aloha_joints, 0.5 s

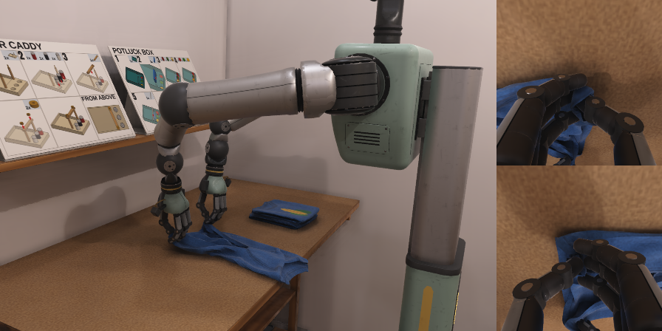R joints 85 17 -113 74 -58 4 -31, 588 -67 853, 2 14 -99, -100 1 -2, 0, tips 0 -5 142, 23 3 144, 0 12 147, -23 4 144. L joints 82 22 -108 74 -61 2 -38, 596 110 851, 3 -14 -99, 100 0 3, 0, tips 0 3 142, 23 -1 144, 0 -12 148, -23 0 144. Torso joints 807. Base. Camera -178 1139 1363, 45 -86 -22, -88 -47 4
[1.433, 0.387, -1.883, 1.286, -1.058, 0.033, -0.657, 0.00, 0.000, 0.003, 0.142, 0.023, -0.001, 0.144, 0.000, -0.012, 0.148, -0.023, 0.000, 0.144, 1.479, 0.289, -1.967, 1.290, -1.006, 0.078, -0.534, 0.00, 0.000, -0.005, 0.142, 0.023, 0.003, 0.144, 0.000, 0.012, 0.147, -0.023, 0.004, 0.144, 0.807, 0.000, 0.000, 0.000]

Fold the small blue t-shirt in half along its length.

[1.453, 0.447, -1.919, 1.362, -1.020, 0.014, -0.667, 0.00, 0.000, -0.003, 0.139, 0.023, -0.001, 0.144, 0.000, -0.001, 0.144, -0.023, 0.000, 0.144, 1.485, 0.318, -1.974, 1.333, -0.990, 0.052, -0.554, 0.00, 0.000, 0.001, 0.139, 0.023, 0.004, 0.144, 0.000, 0.004, 0.144, -0.023, 0.004, 0.144, 0.807, 0.000, 0.000, 0.000]
